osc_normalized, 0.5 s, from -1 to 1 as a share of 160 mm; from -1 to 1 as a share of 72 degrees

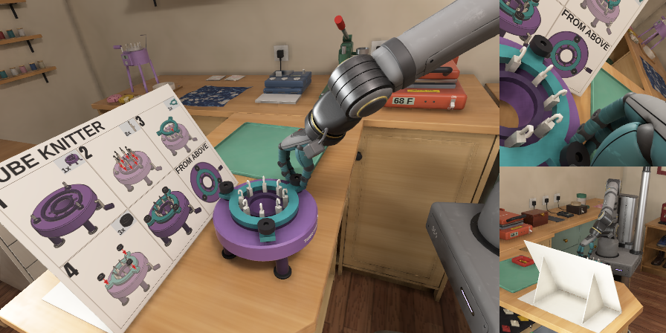R 456 1 119, 0 0 -100, 76 -65 0, 19, tips 11 23 104, 17 54 105, 3 54 105. Base. Camera 419 448 425, 23 -82 -52, -97 -20 -11

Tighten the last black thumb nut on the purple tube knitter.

[0.001, -0.001, -0.004, 0.001, -0.001, -0.148, 1.00, -0.038, -0.020, 0.039, -0.001, -0.014, -0.004, 0.003, -0.017, -0.002, 0.000, 0.000, 0.000]
